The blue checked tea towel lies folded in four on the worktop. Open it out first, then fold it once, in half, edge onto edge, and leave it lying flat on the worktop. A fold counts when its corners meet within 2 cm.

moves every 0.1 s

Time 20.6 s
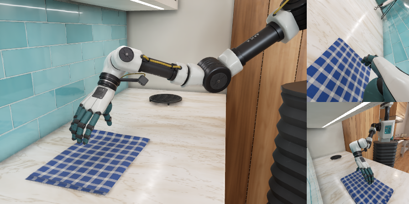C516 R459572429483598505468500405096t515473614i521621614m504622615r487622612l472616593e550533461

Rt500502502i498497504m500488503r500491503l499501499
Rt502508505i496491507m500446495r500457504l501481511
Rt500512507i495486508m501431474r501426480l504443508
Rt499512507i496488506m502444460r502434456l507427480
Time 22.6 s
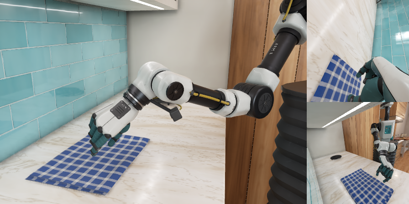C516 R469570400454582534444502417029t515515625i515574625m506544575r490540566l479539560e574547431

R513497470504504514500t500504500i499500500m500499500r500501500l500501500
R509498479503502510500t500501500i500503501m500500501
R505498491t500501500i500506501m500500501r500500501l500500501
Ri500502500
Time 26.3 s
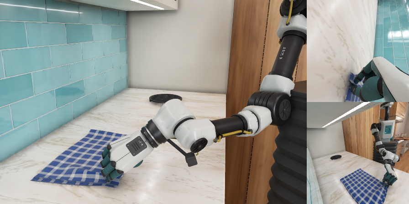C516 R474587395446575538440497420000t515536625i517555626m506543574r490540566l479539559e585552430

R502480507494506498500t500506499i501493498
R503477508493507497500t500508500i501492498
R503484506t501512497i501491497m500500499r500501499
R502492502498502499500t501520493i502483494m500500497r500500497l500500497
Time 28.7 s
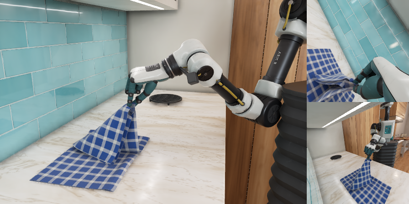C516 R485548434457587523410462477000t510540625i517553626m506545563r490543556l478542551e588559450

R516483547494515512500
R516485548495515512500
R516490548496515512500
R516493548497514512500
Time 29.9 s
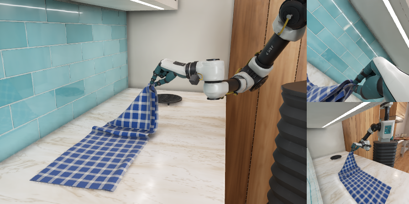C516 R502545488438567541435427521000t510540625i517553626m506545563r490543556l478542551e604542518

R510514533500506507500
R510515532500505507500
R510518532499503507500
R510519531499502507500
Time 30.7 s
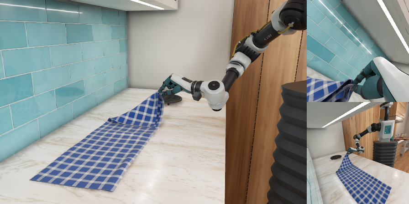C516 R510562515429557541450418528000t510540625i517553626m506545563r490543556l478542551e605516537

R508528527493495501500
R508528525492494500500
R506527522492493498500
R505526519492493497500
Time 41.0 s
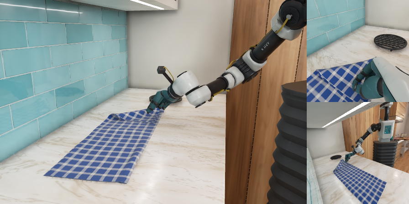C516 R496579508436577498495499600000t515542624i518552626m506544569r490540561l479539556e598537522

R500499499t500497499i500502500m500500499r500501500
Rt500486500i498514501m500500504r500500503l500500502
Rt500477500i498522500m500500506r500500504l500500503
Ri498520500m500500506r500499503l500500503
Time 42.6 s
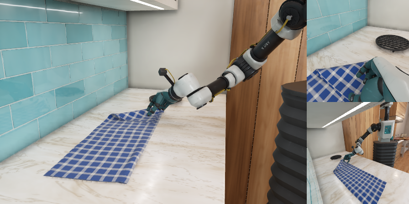C516 R496581510435576496490497599025t515519624i515575625m507543574r490540566l479539559e599535524

R501510501500494501500
R501510500499494501500
R500510499499495501500
R500510499499495501500
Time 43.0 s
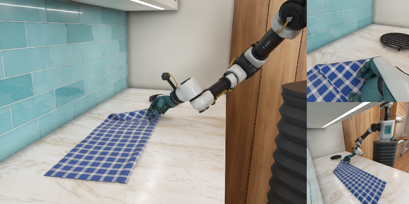C516 R496585511434575490482497598025t515519624i515575625m507543574r490540566l479539559e601534526

R500506498
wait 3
R500500499
hold
R501500497501501500500
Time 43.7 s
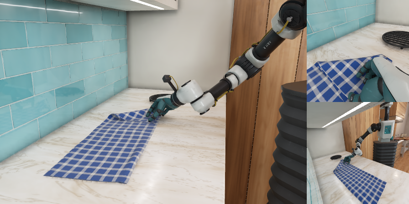C516 R496587510434574488480498598025t516519624i515575625m507543574r490540566l479539559e602534526

R502500493
R503499489500502500500
R504499486500503500500t497498501
R504499484500504500500
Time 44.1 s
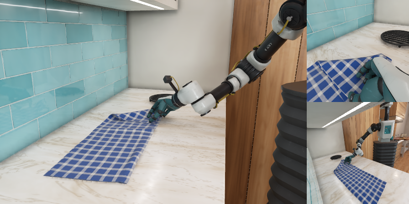C516 R498587507434574490482498598024t516521624i515575625m507543574r490540566l479539559e604538522

R505500484500504500500
R505500486501503500500t497497500
R504500488501503500500t496497500
Rt496496500
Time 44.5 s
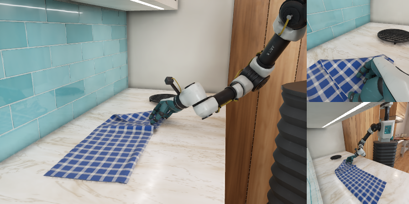C516 R499587502433574493487497599023t516521625i515575625m507543574r490540566l479539559e606545515

hold
Rt496496500
hold
R500500498
R500500498499500499500
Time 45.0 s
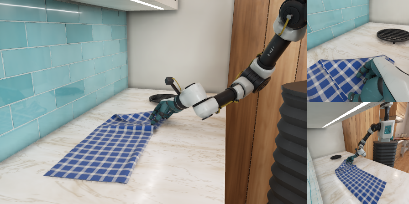C516 R500587502433574494488498599025t516519625i515575625m507543574r490540566l479539559e606546514

R500500499498500499500t495497499
hold
hold
R500500499500500500500t499503500i500498500
Rt500509499i500493499m500500498r500501498l500500499
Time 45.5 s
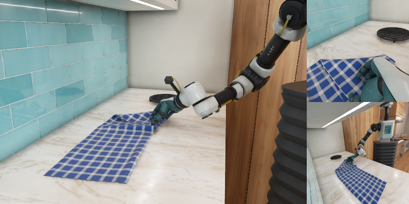C516 R499587502434574492488500599025t515519624i515574625m507543574r490540566l479539559e605545515

Rt501514498i501488498m500500497r500500497l500500497
Rt501513498i501489498m500500497r500500497
Rt500506499i500495499m500500497r500500497l501500497
Rt499488502i499510502m500500502r500500502l500500502
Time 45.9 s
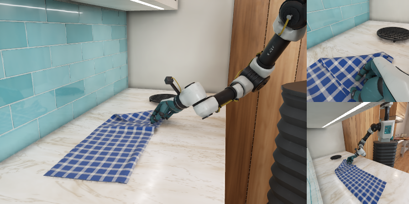C516 R500587502434574492488500599007t517532622i516563623m507543570r490540562l479539556e606545515

Rt498484502m500500502r500500502l500499503
Rt498484502
Rt498488501i500505500m500500502r500500502
Ri499504500
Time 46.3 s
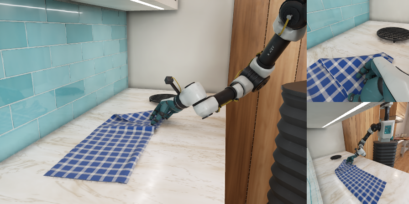C516 R500587502434574492488500599027t516516625i515573625m507543573r490540565l479539559e606545515

Rt498495500
Rt498498500
Rt498499500
Rt498500500
Rt497501500
R499500500t497502500
R499500502499500500500t497502500
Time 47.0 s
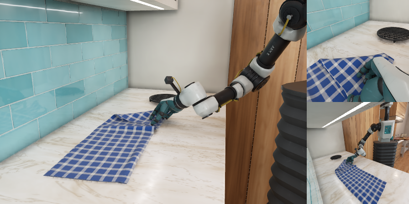C516 R499587502433574492488500599029t515515625i515575625m507543574r490540566l479538559e605545516

R499500503t497503500i500500501
R499500503
R500500503t498503499
R500500503t498503499
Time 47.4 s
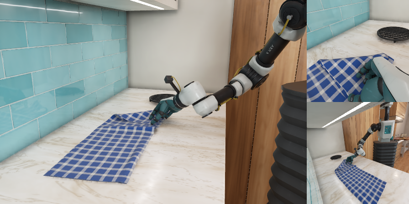C516 R499587503433574491488501599027t514517625i515575626m507543574r490540566l479538559e605543518

R500500503
R499500503t499503500
R499500503i500500499
R499500503
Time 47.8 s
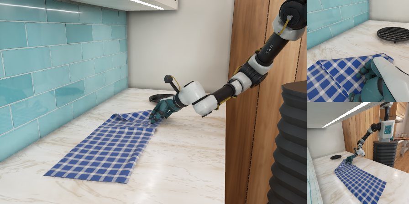C516 R499587505433574491488501599024t514519624i515574625m507543574r490540566l479538559e605542519

R500500503
R500500503
R499500502
R499500502
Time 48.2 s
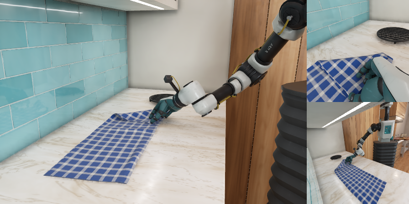C516 R499587506433574491488501599024t515520624i515574625m507543574r490540566l479538559e604540520

hold
R500498501501501499500t499501499
R499492501503504499500
R498485502503507498500
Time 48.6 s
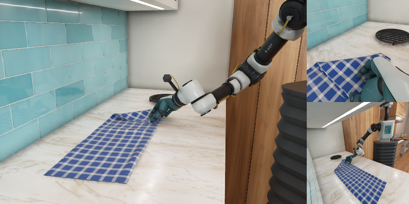C516 R499586507434575495491499600023t514521624i515574625m507543574r490540566l479538559e604540520

R496478503502510497500t500499500
R496478503501509497500t501499501
R497485501500506498500
hold
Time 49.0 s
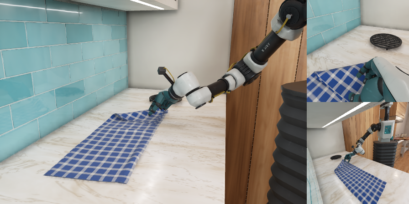C516 R498579509436577502501499600024t515520624i515574625m507543574r490540566l479538559e598539520

hold
hold
hold
hold
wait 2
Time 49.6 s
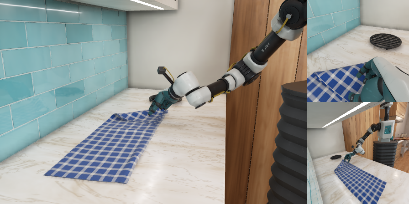C516 R498579509436577502501499600024t515520625i515574625m507543574r490540566l479538559e598540520

hold
hold
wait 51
R501503499500496501500t500498500i500502500
R501507499500493502500
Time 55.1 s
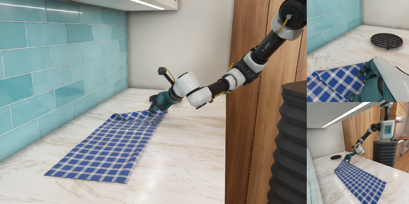C516 R498580509436577500498499600026t515519625i515575625m507543574r490540566l479538559e599539520

R501509500500491502500
R501508500500491502500
R501508500500492501500
R500509499499492501500
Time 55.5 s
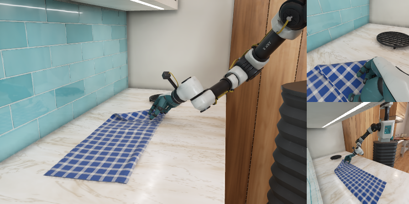C516 R498584509435575493488499599027t515518625i515576625m507543574r490540566l479538559e602536524

R500509499499493501500
R500508499499494501500
R500504499
R500501499
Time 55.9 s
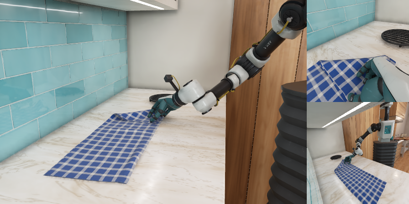C516 R498587508434574486480500598027t516518625i515576625m507543574r490540566l479538559e603534526

hold
R500500499t499499500
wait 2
R499500499499500500500
Rt499505499i500496500
R499500501t500514497i501487498m500500498r500501498l500501498
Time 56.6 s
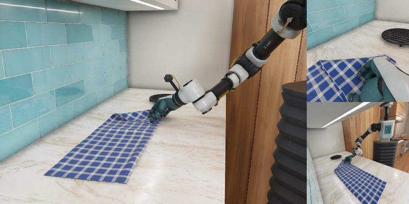C516 R498587509434574486480501598027t516518624i515576625m507543574r490540566l479538559e603533527

R499500502t501524494i502477495m500500497r500500497l501500497
R499500502t502529491i504472491m500500497l501501497
R499499501t501523492i503479492m500500497r500500497l501501497
R499498501t500511497i501491497m500500497r500500497
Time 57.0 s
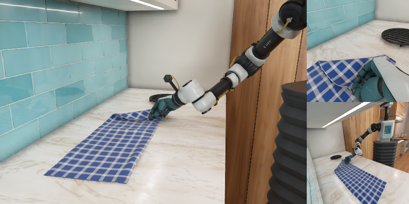C516 R498588510434574485480501598000t517540620i518555621m507543571r491540563l479539556e603532527

R500498502m500500497r500500497l500500498
R500498502t500509498i501492498m500500497r500500497l500500498
R499499502t501512496i502488496m500500497l500500498
R499499502t500510497i501490497m500500497r499501498l500501498
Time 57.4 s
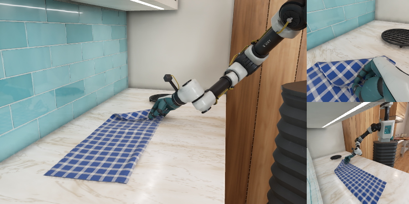C516 R497588511434574485480501598000t517541621i517556622m507544566r491540559l479540553e602531528

R499499502t501514494i502485494m500500497
R499499502t501514495i502486495m500501498r500501498l500501499
Rt501512496i502488496r500501499l500501499
R500499500t501510497i502490497m500501499r500501499
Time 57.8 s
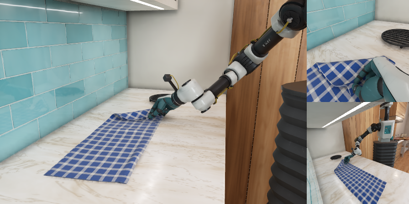C516 R497588512434574486480501598000t516541622i516555623m507544563r490541557l478541551e602530529

Rt500508498i501492498r500501499
Rt500504499i501496499r500501499
Rt499502500i500498500r500502499
Rt499501500i500499500m500500501r499501500
Rt499500500i499500500m500500502r500500502l500499502
R499499499t499503499i500497499m499499504r500499503l501499503
